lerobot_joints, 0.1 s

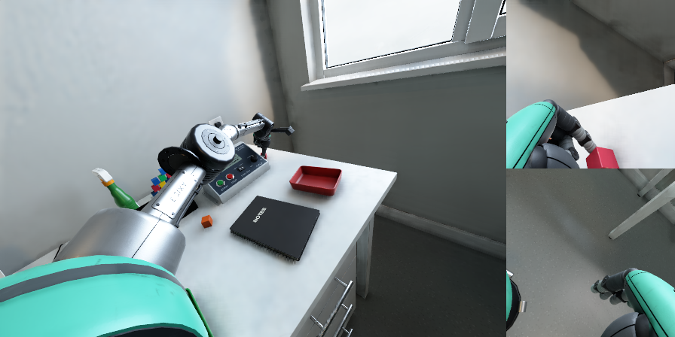R joints 51 109 -111 140 -17 -32 97, 168 -340 517, -33 0 -94, 94 0 -33, 96, tips 15 -12 123, 21 106 124, 4 106 125, -13 107 122, -28 104 102. L joints -54 143 25 30 105 -42 32, 720 640 768, -12 36 -93, -80 -58 -12, 12, tips 15 -27 124, 15 -65 125, 7 -44 73, -10 -40 65, -21 -39 59. Torso joints 78. Base. Head 48 15. Camera 233 69 1117, 50 72 -48, 69 -67 -28
{"right_j1.pos": 50.9, "right_j2.pos": 109.1, "right_j3.pos": -111.4, "right_j4.pos": 140.3, "right_j5.pos": -16.7, "right_j6.pos": -32.2, "right_j7.pos": 97.3, "right_grip.pos": 100, "right_thumb_x.pos": 15.0, "right_thumb_y.pos": -12.0, "right_thumb_z.pos": 123.1, "right_index_x.pos": 21.1, "right_index_y.pos": 105.7, "right_index_z.pos": 124.2, "right_middle_x.pos": 4.0, "right_middle_y.pos": 106.2, "right_middle_z.pos": 125.3, "right_ring_x.pos": -12.5, "right_ring_y.pos": 106.7, "right_ring_z.pos": 121.6, "right_little_x.pos": -28.2, "right_little_y.pos": 104.4, "right_little_z.pos": 102.2, "left_j1.pos": -54.1, "left_j2.pos": 142.9, "left_j3.pos": 24.7, "left_j4.pos": 30.1, "left_j5.pos": 104.5, "left_j6.pos": -42.4, "left_j7.pos": 31.7, "left_grip.pos": 12, "left_thumb_x.pos": 15.2, "left_thumb_y.pos": -27.4, "left_thumb_z.pos": 124.1, "left_index_x.pos": 15.3, "left_index_y.pos": -64.8, "left_index_z.pos": 125.4, "left_middle_x.pos": 6.5, "left_middle_y.pos": -43.5, "left_middle_z.pos": 73.1, "left_ring_x.pos": -10.0, "left_ring_y.pos": -40.0, "left_ring_z.pos": 65.2, "left_little_x.pos": -21.1, "left_little_y.pos": -38.9, "left_little_z.pos": 58.9, "t1.pos": 77.8, "forward.pos": 0.0, "left.pos": 0.0, "turn_left.pos": 0.0, "pan.pos": 47.9, "tilt.pos": 15.0}

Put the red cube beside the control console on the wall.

{"right_j1.pos": 50.9, "right_j2.pos": 109.1, "right_j3.pos": -111.5, "right_j4.pos": 140.3, "right_j5.pos": -16.7, "right_j6.pos": -32.2, "right_j7.pos": 97.3, "right_grip.pos": 100, "right_thumb_x.pos": 14.9, "right_thumb_y.pos": -11.9, "right_thumb_z.pos": 123.1, "right_index_x.pos": 21.1, "right_index_y.pos": 105.6, "right_index_z.pos": 124.3, "right_middle_x.pos": 3.9, "right_middle_y.pos": 106.2, "right_middle_z.pos": 125.3, "right_ring_x.pos": -12.6, "right_ring_y.pos": 106.7, "right_ring_z.pos": 121.6, "right_little_x.pos": -28.2, "right_little_y.pos": 104.3, "right_little_z.pos": 102.2, "left_j1.pos": -54.1, "left_j2.pos": 142.9, "left_j3.pos": 24.6, "left_j4.pos": 30.2, "left_j5.pos": 104.5, "left_j6.pos": -42.4, "left_j7.pos": 31.7, "left_grip.pos": 0, "left_thumb_x.pos": 16.1, "left_thumb_y.pos": -39.6, "left_thumb_z.pos": 120.4, "left_index_x.pos": 16.4, "left_index_y.pos": -53.6, "left_index_z.pos": 121.6, "left_middle_x.pos": 6.5, "left_middle_y.pos": -43.5, "left_middle_z.pos": 70.1, "left_ring_x.pos": -9.9, "left_ring_y.pos": -40.0, "left_ring_z.pos": 62.2, "left_little_x.pos": -20.0, "left_little_y.pos": -38.7, "left_little_z.pos": 56.2, "t1.pos": 77.8, "forward.pos": 0.0, "left.pos": 0.0, "turn_left.pos": 0.0, "pan.pos": 47.8, "tilt.pos": 15.1}
